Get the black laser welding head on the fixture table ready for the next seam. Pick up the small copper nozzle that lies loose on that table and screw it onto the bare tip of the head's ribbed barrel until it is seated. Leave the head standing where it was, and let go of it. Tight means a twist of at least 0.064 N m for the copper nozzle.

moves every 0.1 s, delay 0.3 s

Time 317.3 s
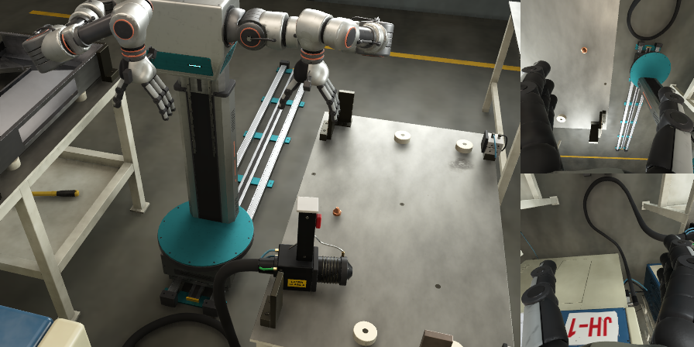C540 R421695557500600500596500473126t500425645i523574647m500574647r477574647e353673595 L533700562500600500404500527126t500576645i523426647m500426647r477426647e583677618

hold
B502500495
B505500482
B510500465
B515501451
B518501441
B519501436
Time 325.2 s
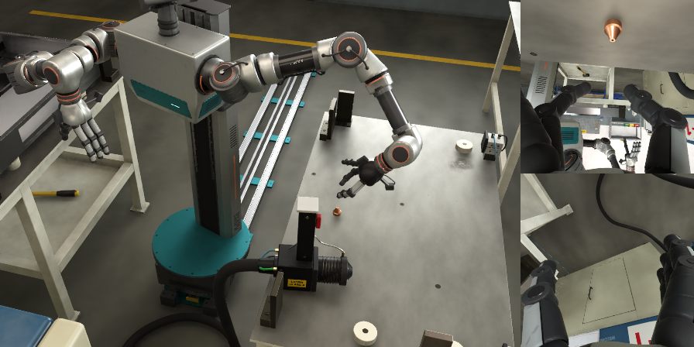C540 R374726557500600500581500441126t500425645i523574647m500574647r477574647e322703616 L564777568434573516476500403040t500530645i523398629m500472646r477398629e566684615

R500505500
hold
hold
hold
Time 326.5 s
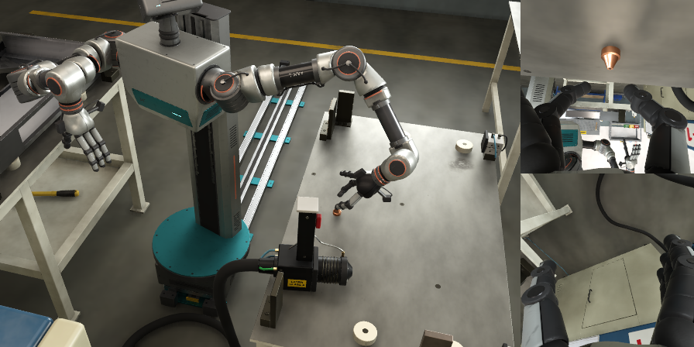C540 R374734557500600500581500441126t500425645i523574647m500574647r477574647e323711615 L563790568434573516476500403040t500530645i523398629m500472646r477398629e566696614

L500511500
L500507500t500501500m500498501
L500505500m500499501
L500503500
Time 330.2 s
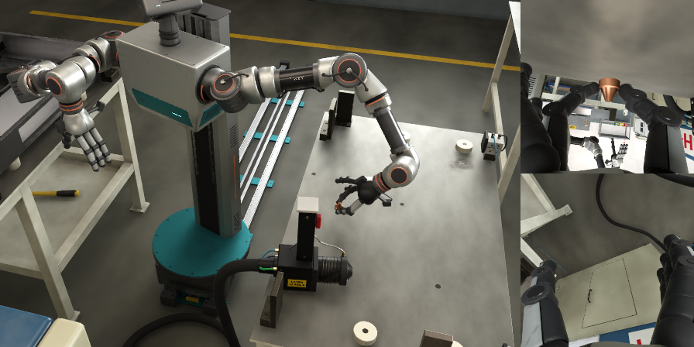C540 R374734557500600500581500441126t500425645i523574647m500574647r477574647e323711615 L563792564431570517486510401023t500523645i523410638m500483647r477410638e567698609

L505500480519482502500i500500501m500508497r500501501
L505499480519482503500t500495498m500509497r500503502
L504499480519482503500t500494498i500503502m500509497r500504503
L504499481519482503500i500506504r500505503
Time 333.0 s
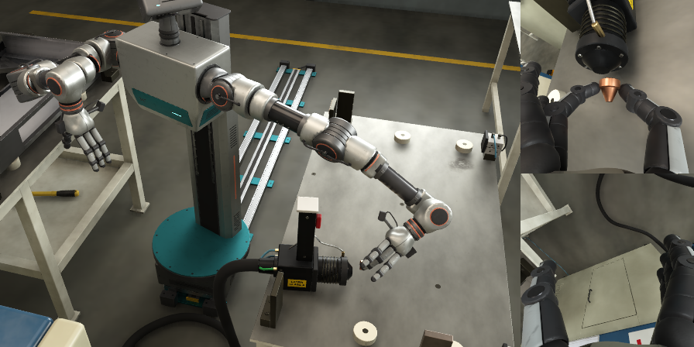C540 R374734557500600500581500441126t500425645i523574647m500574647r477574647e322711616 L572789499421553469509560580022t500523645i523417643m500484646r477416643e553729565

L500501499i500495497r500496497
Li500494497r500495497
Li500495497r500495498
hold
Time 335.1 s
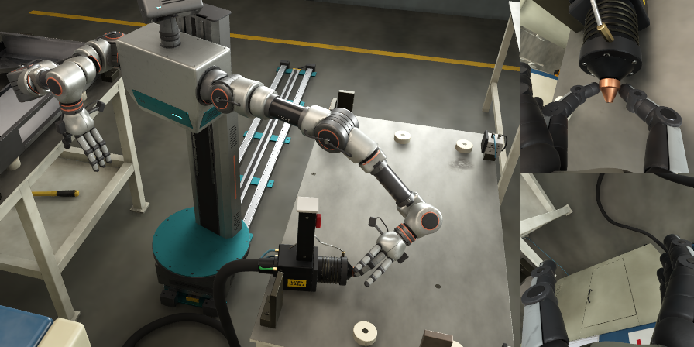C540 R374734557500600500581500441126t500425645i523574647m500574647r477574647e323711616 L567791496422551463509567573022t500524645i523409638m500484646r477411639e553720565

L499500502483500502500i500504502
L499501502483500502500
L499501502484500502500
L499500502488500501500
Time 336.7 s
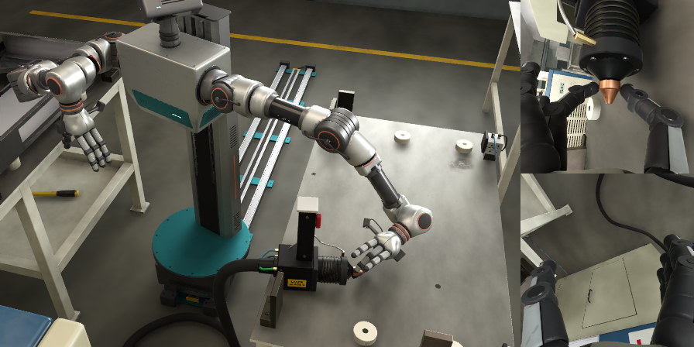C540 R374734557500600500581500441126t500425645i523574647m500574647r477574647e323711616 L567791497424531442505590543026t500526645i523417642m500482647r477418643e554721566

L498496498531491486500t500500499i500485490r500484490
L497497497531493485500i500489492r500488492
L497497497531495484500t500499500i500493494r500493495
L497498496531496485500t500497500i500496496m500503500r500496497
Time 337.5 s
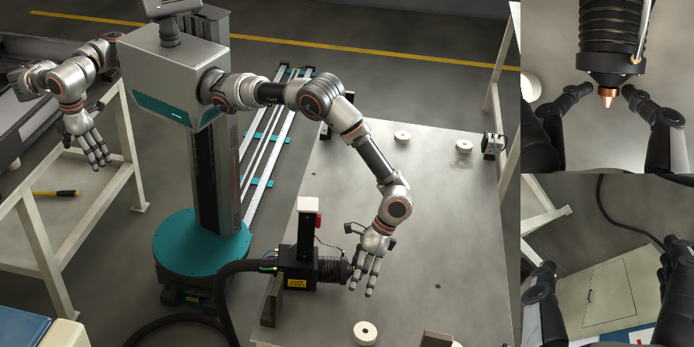C540 R374734557500600500581500441126t500425645i523574647m500574647r477574647e323711616 L565790496463592488509516598033t500526645i523399630m500476647r477398630e540689558

L500499500506500500500t500495499i500501501m500506498r500501501
L500499500t500490497i500504504m500513495r500505504
Lt500485495i500506505m500520492r500506505
L500500500499500500500t500486495i500506505m500520492r500506505
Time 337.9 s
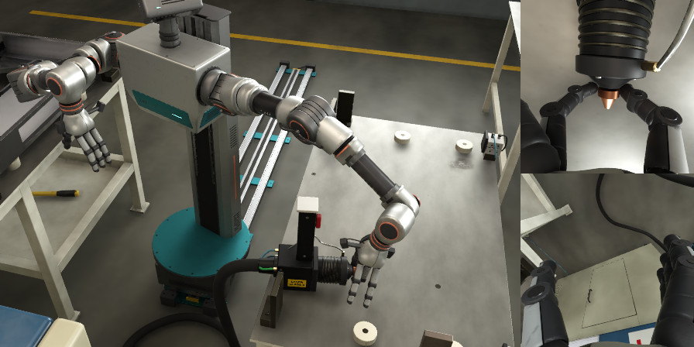C540 R374734557500600500581500441126t500425645i523574647m500574647r477574647e323711616 L564790496470594515509487599026t500524645i523397629m500480647r477397629e533700547

L500499500495500500500t500485495i500506505m500521492r500506505
L500499501490500501500i500506505r500506505e501478508
L500499502480500502500i500507505r500507505
L500499504472500503500r500506504
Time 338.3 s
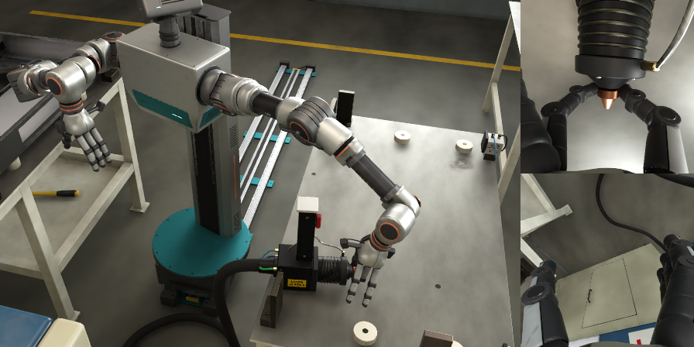C540 R374734557500600500581500441126t500425645i523574647m500574647r477574647e323711616 L564790496470594515509487599021t500522645i523403634m500483646r477403634e533701547

L501499505469500503500
L501500505469500503500i500504502m500521491r500504502e526480543
L500501505469500503500i500504503r500504502e526491541
L500501505469500502500i500505503r500504502e530502542
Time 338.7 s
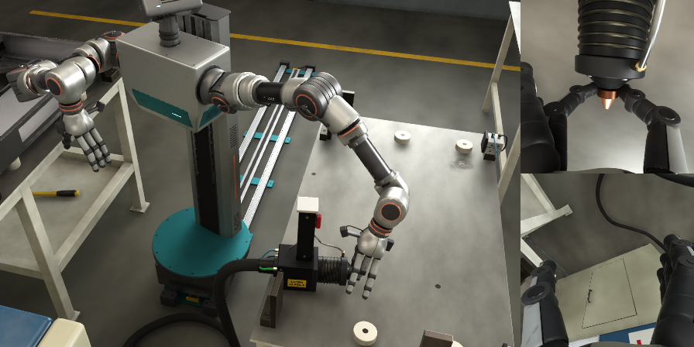C540 R374734557500600500581500441126t500425645i523574647m500574647r477574647e322710616 L564790496466593483509521597021t500521645i523411640m500483646r477411640e537688556

L501502505468499502500r500504502e533514544
L500503505468499503500i500500499r500504502
L500504504468500503500i500500499r500504502
L500504503469500502500i500502501r500504502
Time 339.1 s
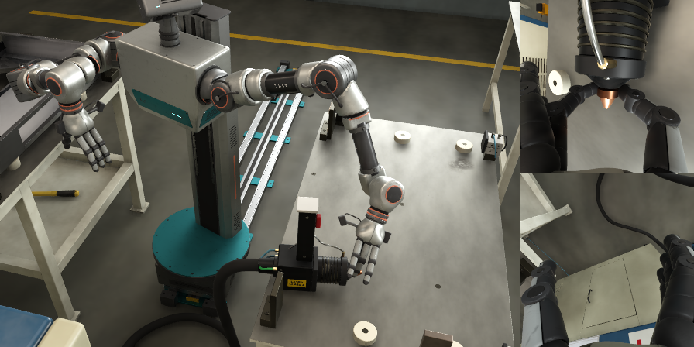C540 R374734557500600500581500441126t500425645i523574647m500574647r477574647e322710616 L564790497463573443507564577021t500521645i523415643m500483646r477416642e550683575

L500503502475500501500i500505503
L500502501483500501500t500489496i500505502m500519492
Lt500495498i500501500m500508497r500499500
L500500500498500500500t500501500i500496498m500501500
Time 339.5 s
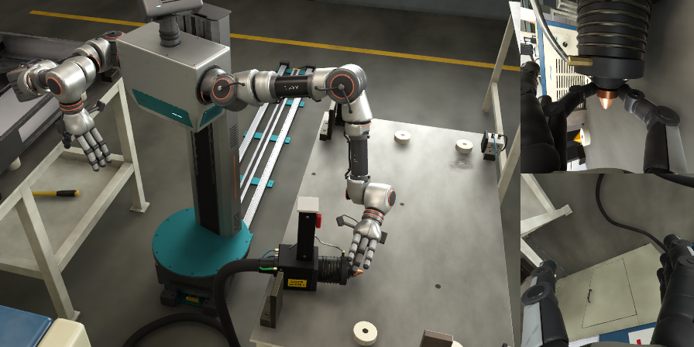C540 R374734557500600500581500441126t500425645i523574647m500574647r477574647e322710616 L565791498461541418503590544021t500520645i523416642m500482647r477420644e561696587

L500499500503500499500t500502500m500499500r500499499
L500498499508500499500t500502500
L500497498517500499500t500503500m500499500
L500497498526500498500t500505500i500499499m500496500r500498499
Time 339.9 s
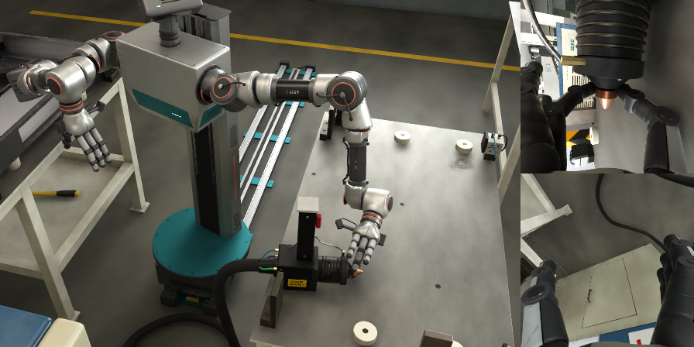C540 R374734557500600500581500441126t500425645i523574647m500574647r477574647e322710616 L565791498461529413503595530024t500521645i523418643m500480647r477419645e562702587

L500496498531500497500t500506500i500491494m500494499r500489494
L500495496533501497500t500504500i500487492m500496499r500484490
L500496495533501497500t500502500i500487491m500498500r500485490
L500498495533500497500i500490492r500488491
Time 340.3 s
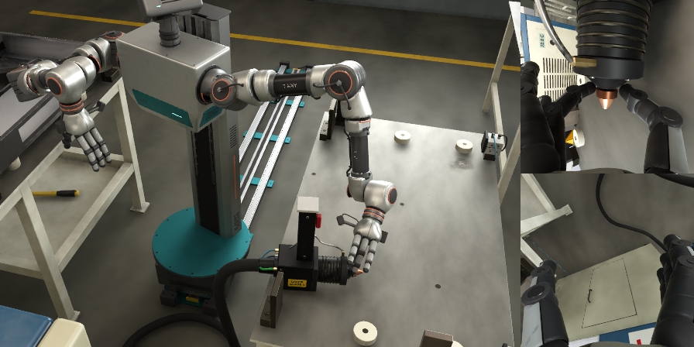C540 R374734557500600500581500441126t500425645i523574647m500574647r477574647e322710616 L564791498462555426505581558030t500525645i523415642m500477647r477419644e560693587

L500499496533500498500r500492494
L499500496533500498500t500499500i500495496m500502500r500495496
L500500496533500498500t500493500m500505500
L500501496532500498500t500490500m500505500
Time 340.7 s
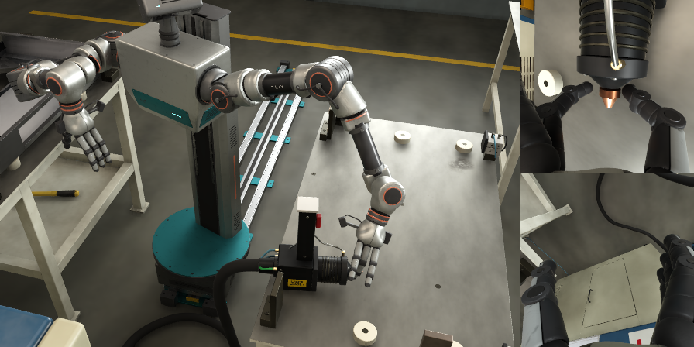C540 R374734557500600500581500441126t500425645i523574647m500574647r477574647e322710616 L565790497465583457508549587036t500528645i523402633m500474647r477403633e546682570

L500501498525499498500t500501500m500505500r500499499
L500500499516499499500m500505500
L500499499508500500500t500497499m500504499
Lt500490497i500503502m500510496r500501500
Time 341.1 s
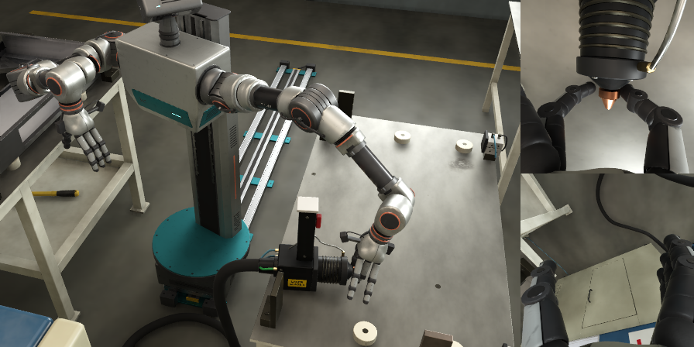C540 R374734557500600500581500441126t500425645i523574647m500574647r477574647e322710616 L564790496469595507509496599028t500524645i523397629m500479647r477400631e534693551

Lt500484496i500506505m500517493r500503503
L500500501499500500500t500484495i500506505m500520491r500506505
L500499501495500500500i500506505m500520491r500506504
L500499501491500501500i500506505m500521491r500506504e500481506
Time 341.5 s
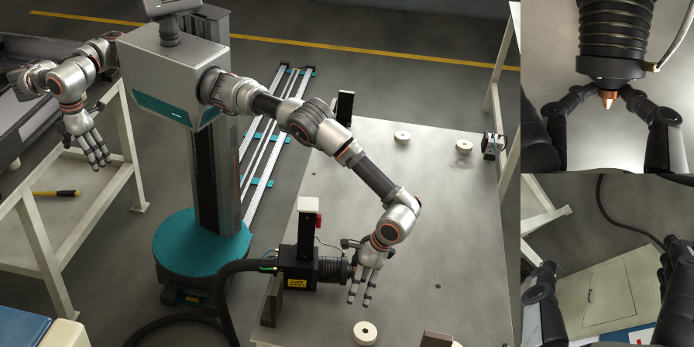C540 R374734557500600500581500441126t500425645i523574647m500574647r477574647e322710616 L564790496470594517508485598023t500523644i523399631m500482646r477402633e533702547

L500499501482500502500i500507505r500505503
L500499503474500502500i500507505r500507504
L501499505470500502500
L501500505469500503500t500486495i500505503r500507504
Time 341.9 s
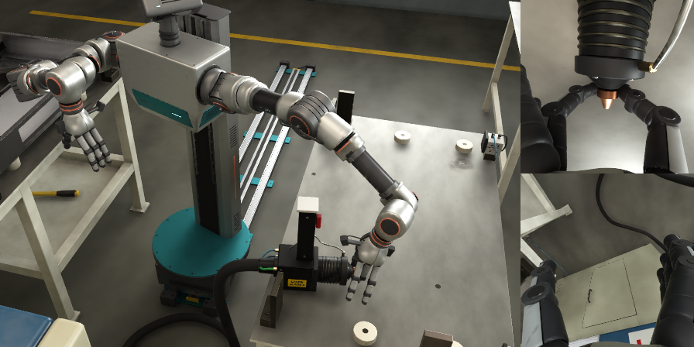C540 R374734557500600500581500441126t500425645i523574647m500574647r477574647e322710616 L564790496469595507509496600021t500521644i523406636m500483646r477409638e533697548

L500500505468500503500i500503502r500506503e528489542
L500501505468500503500e527498541
L501501506469500502500i500502501r500504502
L500502505468500502500i500501500r500504502
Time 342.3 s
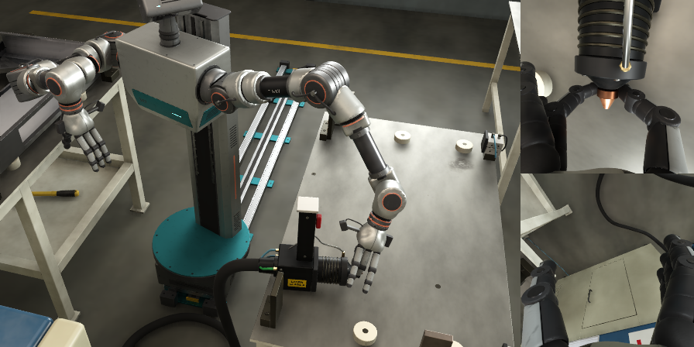C540 R374734557500600500581500441126t500425645i523574647m500574647r477574647e322710616 L564790496465589470508535593021t500521644i523412641m500482646r477415642e543684564

L500503504467499503500
L500504503468499503500i500502501
L500503502474500502500i500504502m500520492
L500502501482500501500
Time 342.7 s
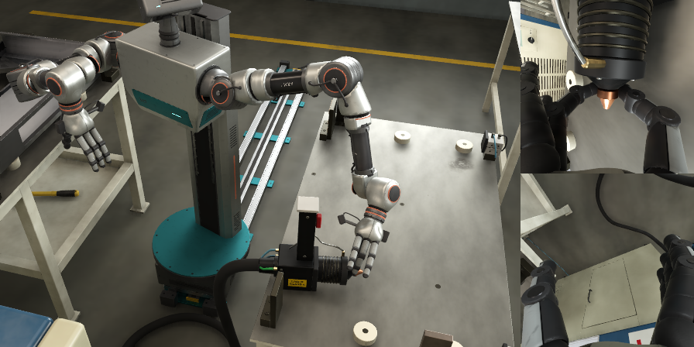C540 R374734557500600500581500441126t500425645i523574647m500574647r477574647e322710616 L565791498462558428505579561021t500521644i523415642m500482646r477421645e556688583

L500501501490500500500m500522491
L500500500496500500500i500502501
hold
hold
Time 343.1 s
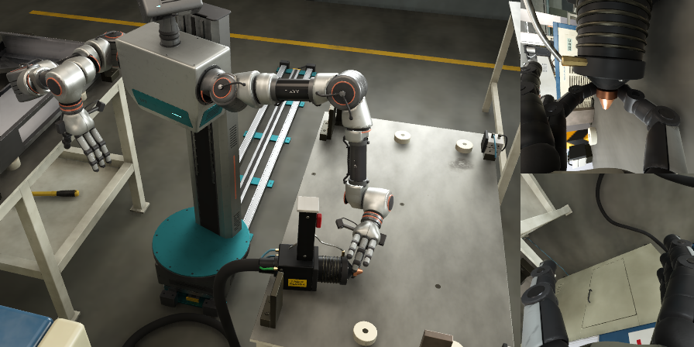C540 R374734557500600500581500441126t500425645i523574647m500574647r477574647e322710616 L565791498461529413502595531021t500520644i523418644m500482646r477422645e562701587

Lt500491497m500516494
L500499500501500500500t500497499m500505498
L500499500505500499500t500501500i500499500m500499500
L500498500510500499500t500501500m500499500
L500497499519500498500t500502500m500499500
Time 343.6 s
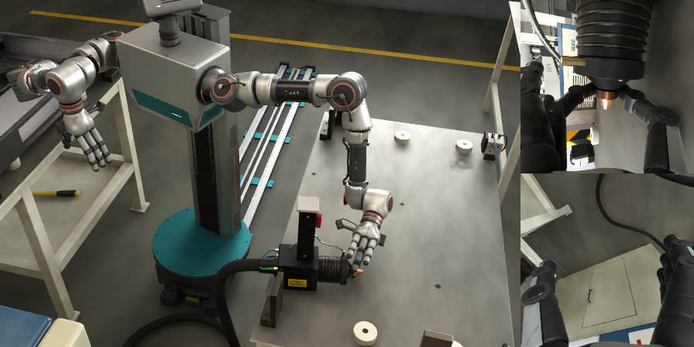C540 R374734557500600500581500441126t500425645i523574647m500574647r477574647e322710616 L565791498461528412502596529021t500520644i523420644m500482646r477422645e562702586

L500496498527500497500t500502500m500498500
L500495498531500497500t500505500i500496497m500495500r500494497
L500496497533500498500t500506500i500491494r500486492
L500497496533501498500i500489493r500481488
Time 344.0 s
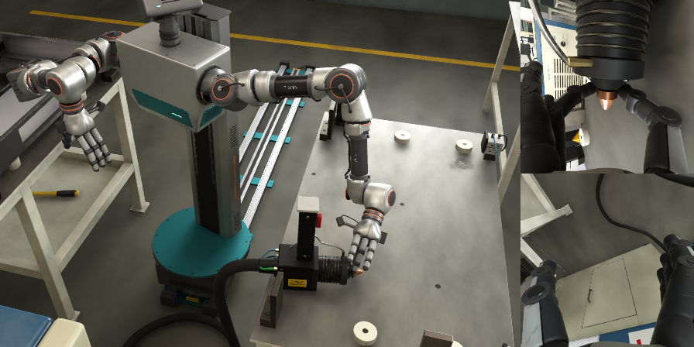C540 R374734557500600500581500441126t500425645i523574647m500574647r477574647e322710616 L565791498461543418504589545025t500522645i523418644m500479646r477422645e561696587

L500498495533501497500t500502500i500487491r500485490
L500499495533500497500i500487491m500499500r500489492
L500500496533500498500t500498500i500490492m500503500r500492494
L500501496533500498500t500492500m500505500
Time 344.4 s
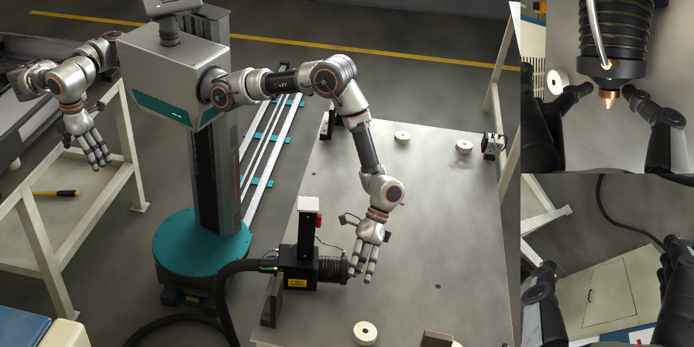C540 R374734557500600500581500441126t500425645i523574647m500574647r477574647e322710616 L565790497464581454508552585036t500528645i523410638m500475646r477408637e550683575

L500501497531499498500t500490500e480539463
L500501498523499498500t500501500m500505500
L500500498514500499500m500505500
L500499499507500500500t500497499m500502499
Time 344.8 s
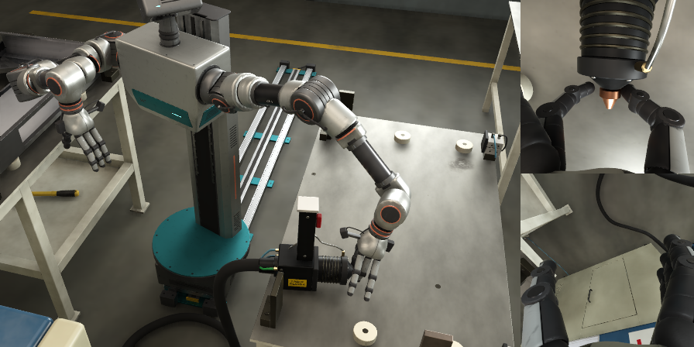C540 R374734557500600500581500441126t500425645i523574647m500574647r477574647e322710616 L564790496468595499509504599030t500525645i523398630m500478646r477397629e536689554

Lt500491498i500502502m500507497r500502501
Lt500485496i500506505m500514494r500505504
L500500500498500500500t500484495m500520492r500506505
L500499500494500500500i500506505r500506505
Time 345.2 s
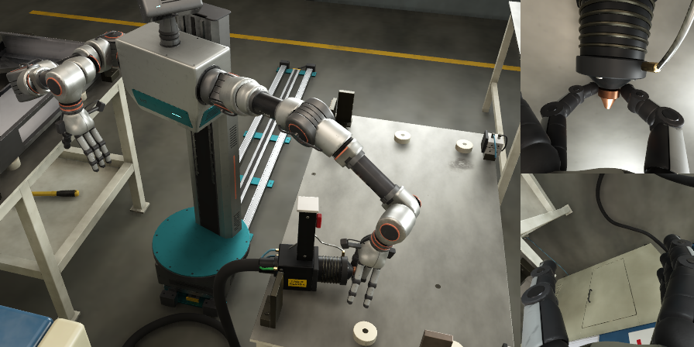C540 R374734557500600500581500441126t500425645i523574647m500574647r477574647e322710616 L565790496470594517508485598025t500524645i523398629m500482646r477398629e532701546

L500499501489500501500t500485495i500506505r500506505
L500499502481500502500i500507505r500507505
L500499504473500503500i500507505m500520492r500507504
L500499505469500503500r500507504
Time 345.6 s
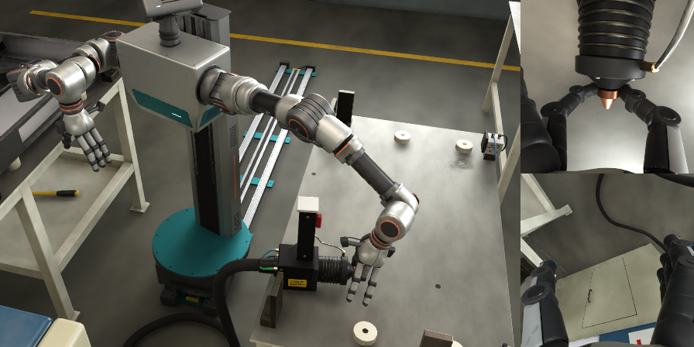C540 R374734557500600500581500441126t500425645i523574647m500574647r477574647e322710616 L565790496470595511509491599021t500522645i523404635m500483645r477404635e533699547

L501500506467500503500i500505503r500507504e529479546
L500501506467500503500m500521491r500507504e529491543
L500501505467500502500r500507504e531503543
L500502505467500502500i500503502
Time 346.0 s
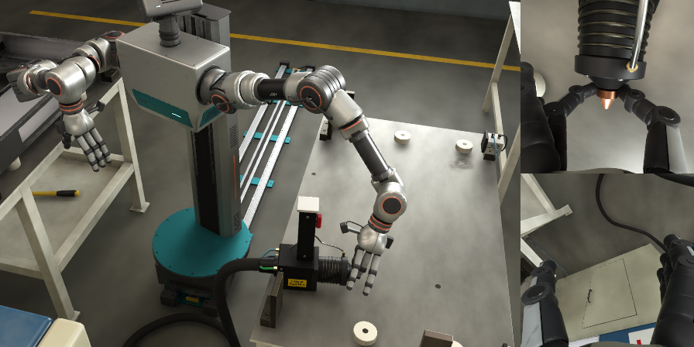C540 R374734557500600500581500441126t500425645i523574647m500574647r477574647e322710616 L565790496465589472508533594021t500521644i523411640m500482646r477413640e540685560

L500503505467500503500
L500504504468500503500
L500503503470499502500i500500499r500501500
L500503502477499501500
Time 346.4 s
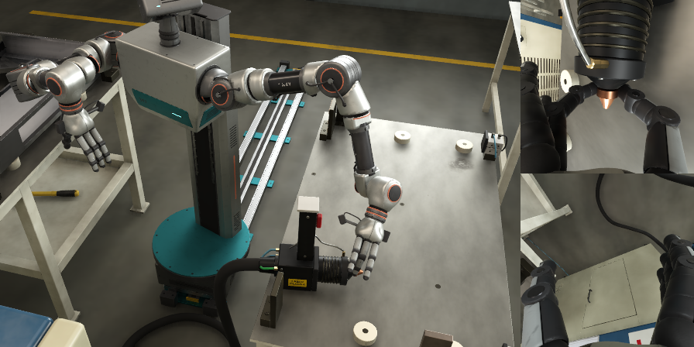C540 R374734557500600500581500441126t500425645i523574647m500574647r477574647e322710616 L565790497462567436506570571021t500521645i523415642m500482646r477419644e554686580

L500502500485500501500t500490497i500499499m500516494
Lt500497499i500499500m500506498
Lt500501500i500501502m500500501r500499500
L500499500504500499500t500502500i500501501m500499500
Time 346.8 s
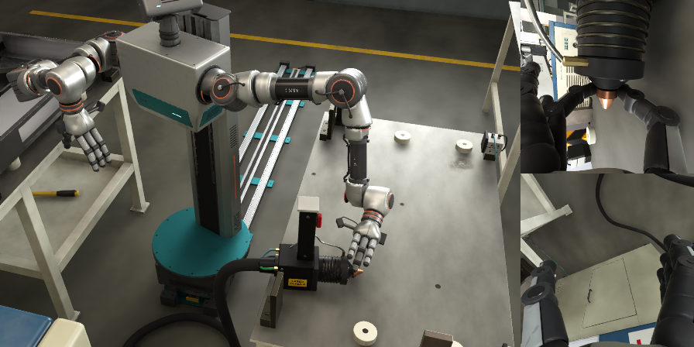C540 R374734557500600500581500441126t500425645i523574647m500574647r477574647e322710616 L565791498461531413503594533021t500520644i523416642m500482646r477421645e561699586

L500498499510500499500t500502500m500499500
L499497498519500498500t500503500m500499499
L499496498528500498500t500505500i500496498m500495499r500496498
L500495497532500497500t500506500i500490493m500495500r500487492
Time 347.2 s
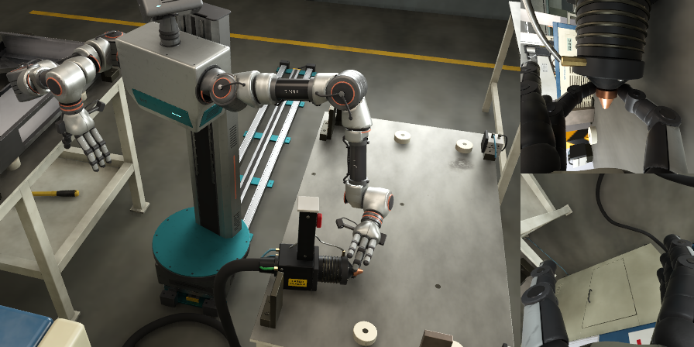C540 R374734557500600500581500441126t500425645i523574647m500574647r477574647e322710616 L565791498461531413503595532025t500522645i523416643m500479647r477420644e562700586

L501496496532501497500t500504500r500486492
L501497496532500497500t500502500i500488491r500487491
L500498495533500498500i500487490r500489492
L499499495533500498500i500489491r500496496
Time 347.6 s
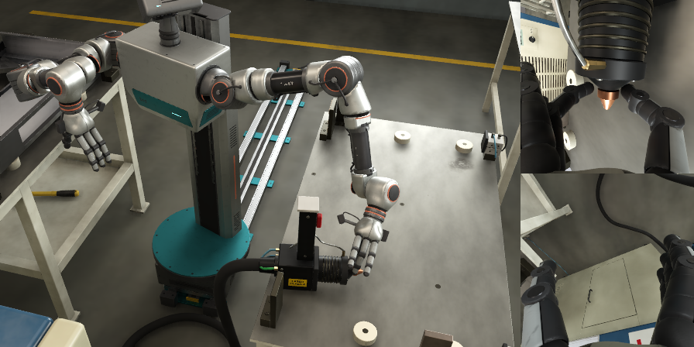C540 R374734557500600500581500441126t500425645i523574647m500574647r477574647e322710616 L565790498463566435506572570034t500527645i523411640m500475646r477413641e556688583

L499500496533500498500t500498500i500494494m500503500r500493494
L499500496533500498500t500492500i500497497m500505500e472529455
L500501497531500498500t500490500e479540462
L500501498523500498500t500501500m500505500
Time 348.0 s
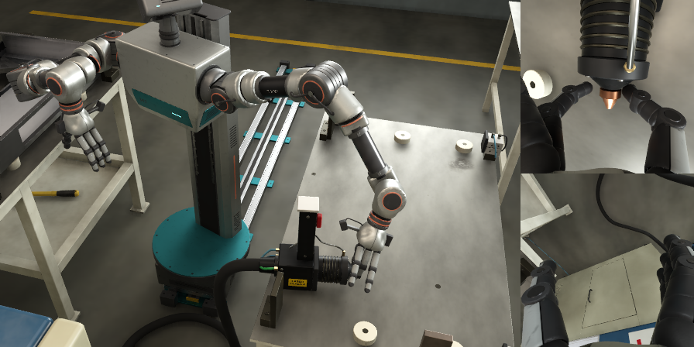C540 R374734557500600500581500441126t500425645i523574647m500574647r477574647e322710616 L565790496466589470508535593036t500528645i523400632m500474647r477403634e541683563

L500500498515500499500m500505500
L500499499507500500500t500498500m500501500
Lt500492498i500502502m500505498r500500499
Lt500487497i500505504m500512495r500502502
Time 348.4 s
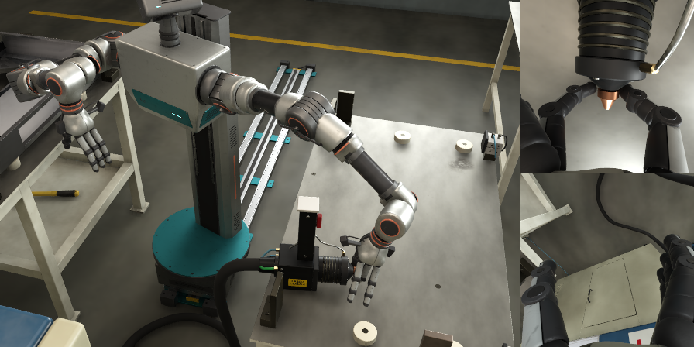C540 R374734557500600500581500441126t500425645i523574647m500574647r477574647e322710616 L565791496470594513509489599027t500525645i523397629m500480647r477399631e532697547

L500499500498500500500t500485495i500506505m500518493r500505504
L500499500494500501500t500487496i500506505r500506505
L500499501490500501500t500489497i500506505m500514495r500507505
L500499502481500502500t500493498i500506505m500508497r500507505
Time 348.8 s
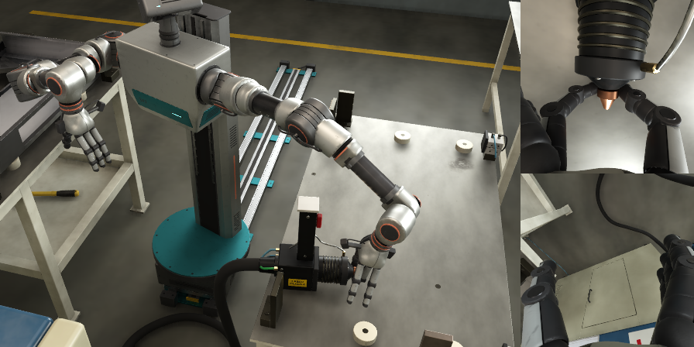C540 R374734557500600500581500441126t500425645i523574647m500574647r477574647e322710616 L565791496470594517509485599022t500522645i523400631m500482646r477401633e532701546

L500499504472500503500i500507505
L500499505468500503500t500492498i500507504m500509497r500506504
L501499506468499502500t500491497i500505503m500513495
L500501505468499503500t500490496i500505503m500516494e530491545
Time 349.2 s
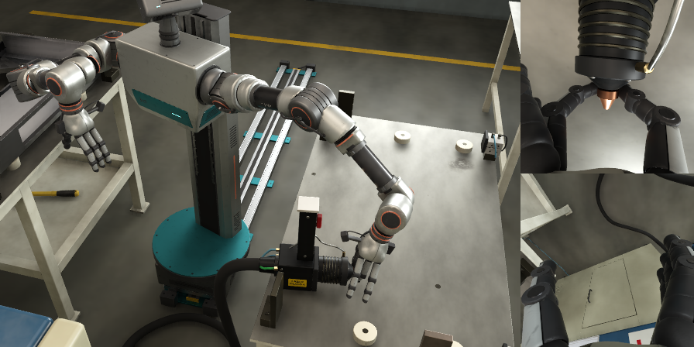C540 R374734557500600500581500441126t500425645i523574647m500574647r477574647e322710616 L565790496467594495509509599022t500522645i523407637m500482646r477409639e534692551

L500502505468500503500t500488496i500506503m500519493e529503541
L500502505468500502500t500487495m500521491e530513541
L500503505468500502500t500486495i500504502m500522491e529523536
L499504504468500503500i500504502
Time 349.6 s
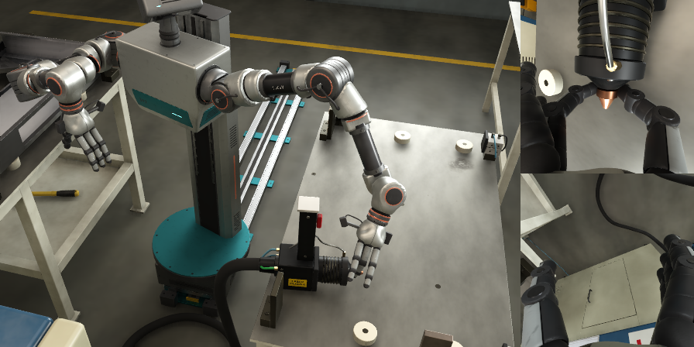C540 R374734557500600500581500441126t500425645i523574647m500574647r477574647e322710616 L565790497463579451507555583021t500521644i523414642m500481646r477414642e546683570

L499504503469499503500i500504502
L500503502476499502500
L500502501484500500500
L499501500492500500500
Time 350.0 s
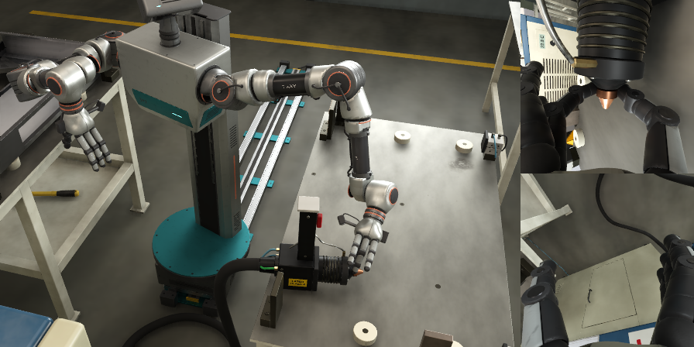C540 R374733557500600500581500441126t500425645i523574647m500574647r477574647e322710616 L565791498461545420504588548021t500520644i523420644m500481646r477414642e559692585

L499500500
hold
hold
Lt500493498m500513496
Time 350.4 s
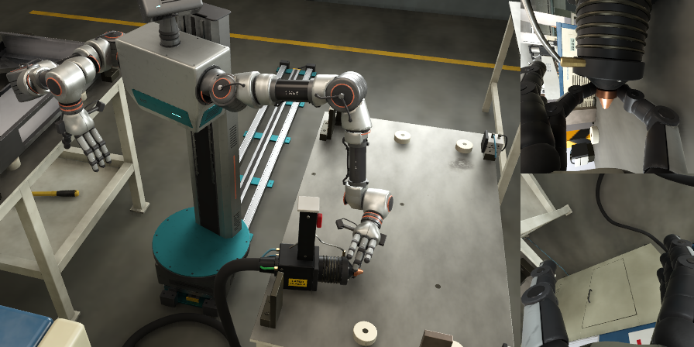C540 R374734557500600500581500441126t500425645i523574647m500574647r477574647e322710616 L565791498461528412502596529021t500520644i523422645m500481646r477414642e561701585

Lt500499500m500501500
L500499500505501499500t500501500m500499500
L500498499511501499500t500502500m500499500
L499497498519500498500t500502500m500499500
L500496497527500497500t500503500m500498500
L501495497531500497500t500506500i500491495m500495500r500494496
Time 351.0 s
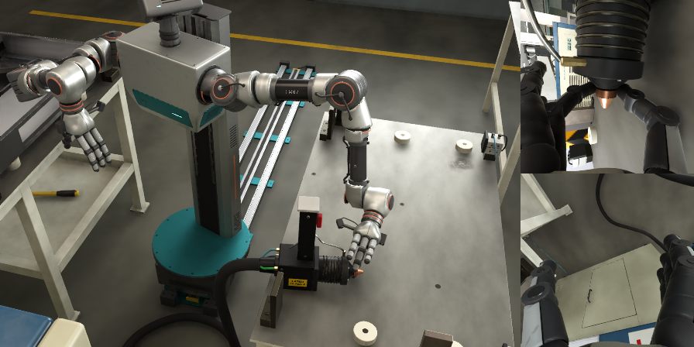C540 R374734557500600500581500441126t500425645i523574647m500574647r477574647e322710616 L565791498461531413503595532024t500521645i523422645m500479647r477414642e561700585

L501496496533500498500t500506500i500486492r500491494
L500497495533500498500t500504500i500484491m500497500r500491494
L500498495533500497500i500485490r500492494
L499499495533501498500i500489492r500495495
